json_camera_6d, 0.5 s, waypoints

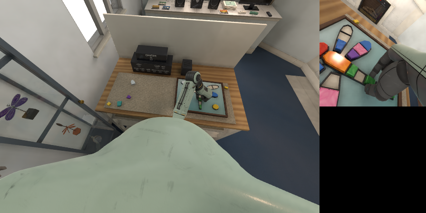R 320 -63 832, 0 47 88, 98 16 -8, 9, tips 19 37 148, 21 76 150, 8 54 76, -14 52 67. Camera 746, 0 -47 -88
{"arm": {"position": [0.320, -0.063, 0.832], "rotation": [0.177, -0.870, 0.459, 0.984, 0.156, -0.083], "gripper": 0.009, "thumb": [0.019, 0.037, 0.148], "index": [0.021, 0.076, 0.150], "middle": [0.008, 0.054, 0.076], "ring": [-0.014, 0.052, 0.067]}}

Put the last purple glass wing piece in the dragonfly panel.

{"arm": {"position": [0.319, -0.069, 0.821], "rotation": [0.172, -0.871, 0.460, 0.985, 0.152, -0.081], "gripper": 0.012, "thumb": [0.019, 0.035, 0.148], "index": [0.021, 0.078, 0.150], "middle": [0.008, 0.053, 0.078], "ring": [-0.014, 0.051, 0.069]}}
